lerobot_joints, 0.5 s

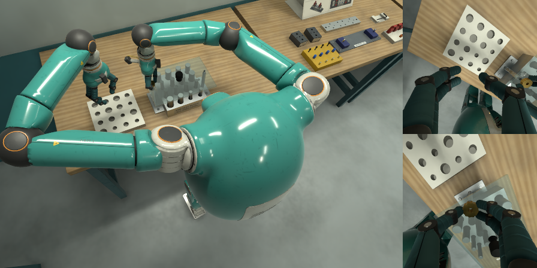R joints 103 4 -66 66 89 -96 110, 396 173 1006, 0 0 -100, 88 -47 0, 21, tips 0 -20 145, 12 19 146, -12 18 146. L joints 78 96 -56 119 -73 94 -16, 355 349 1067, 0 0 -100, 49 -87 0, 32, tips 0 25 146, 12 -24 146, -12 -24 147. Torso joints 487. Base. Camera -211 302 1771, 37 -26 -89, -43 -90 8
{"right_j1.pos": 102.6, "right_j2.pos": 4.0, "right_j3.pos": -66.5, "right_j4.pos": 65.7, "right_j5.pos": 88.7, "right_j6.pos": -95.5, "right_j7.pos": 110.1, "right_grip.pos": 16, "right_thumb_x.pos": 0.0, "right_thumb_y.pos": -19.6, "right_thumb_z.pos": 145.5, "right_index_x.pos": 11.5, "right_index_y.pos": 18.8, "right_index_z.pos": 146.4, "right_middle_x.pos": -11.5, "right_middle_y.pos": 17.6, "right_middle_z.pos": 146.1, "left_j1.pos": 78.0, "left_j2.pos": 95.6, "left_j3.pos": -56.0, "left_j4.pos": 119.0, "left_j5.pos": -72.7, "left_j6.pos": 93.8, "left_j7.pos": -16.3, "left_grip.pos": 25, "left_thumb_x.pos": 0.0, "left_thumb_y.pos": 25.1, "left_thumb_z.pos": 145.5, "left_index_x.pos": 11.5, "left_index_y.pos": -23.9, "left_index_z.pos": 146.3, "left_middle_x.pos": -11.5, "left_middle_y.pos": -23.7, "left_middle_z.pos": 146.8, "t1.pos": 486.8, "forward.pos": 0.0, "left.pos": 0.0, "turn_left.pos": 0.0}

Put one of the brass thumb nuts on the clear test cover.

{"right_j1.pos": 101.6, "right_j2.pos": 4.1, "right_j3.pos": -67.0, "right_j4.pos": 66.5, "right_j5.pos": 88.1, "right_j6.pos": -94.9, "right_j7.pos": 110.5, "right_grip.pos": 4, "right_thumb_x.pos": 0.0, "right_thumb_y.pos": -9.3, "right_thumb_z.pos": 142.1, "right_index_x.pos": 11.5, "right_index_y.pos": 9.8, "right_index_z.pos": 143.5, "right_middle_x.pos": -11.5, "right_middle_y.pos": 11.3, "right_middle_z.pos": 144.1, "left_j1.pos": 78.0, "left_j2.pos": 95.6, "left_j3.pos": -56.0, "left_j4.pos": 119.0, "left_j5.pos": -72.7, "left_j6.pos": 93.8, "left_j7.pos": -16.3, "left_grip.pos": 26, "left_thumb_x.pos": 0.0, "left_thumb_y.pos": 25.4, "left_thumb_z.pos": 145.5, "left_index_x.pos": 11.5, "left_index_y.pos": -23.7, "left_index_z.pos": 146.4, "left_middle_x.pos": -11.5, "left_middle_y.pos": -23.8, "left_middle_z.pos": 146.7, "t1.pos": 486.8, "forward.pos": 0.0, "left.pos": 0.0, "turn_left.pos": 0.0}
